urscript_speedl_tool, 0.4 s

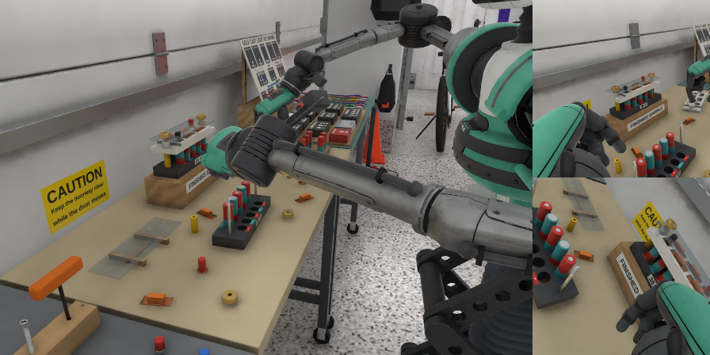R 12 318 998, -1 100 1, -94 0 -34, 18, tips 16 24 124, 15 70 125, 6 43 73, -10 40 65, -22 40 59. L -28 246 620, 17 76 63, 68 37 -64, 20, tips 15 -22 124, 15 -72 125, 6 -43 74, -10 -40 66, -22 -39 60. Base. Camera 1298, 0 38 92, 100 0 0

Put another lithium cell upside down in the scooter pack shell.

speedl(in_tool([-0.160, -0.167, 0.025, 0.01, 0.02, -0.15]), a=5) # right
rq_move(207) # right
set_thumb([0.000, 0.000, 0.000]) # right
set_index([0.000, 0.000, 0.000]) # right
set_middle([0.000, 0.000, 0.003]) # right
set_ring([0.000, 0.000, 0.003]) # right
set_little([0.000, 0.000, 0.000]) # right
speedl(in_tool([0.000, 0.000, 0.000, 0.00, 0.00, 0.00]), a=5) # left
rq_move(202) # left
set_thumb([0.000, 0.000, 0.000]) # left
set_index([0.000, 0.000, 0.000]) # left
set_middle([0.000, 0.000, 0.000]) # left
set_ring([0.000, 0.000, 0.000]) # left
set_little([0.000, 0.000, 0.000]) # left
set_base([0.000, 0.000, 0.000])
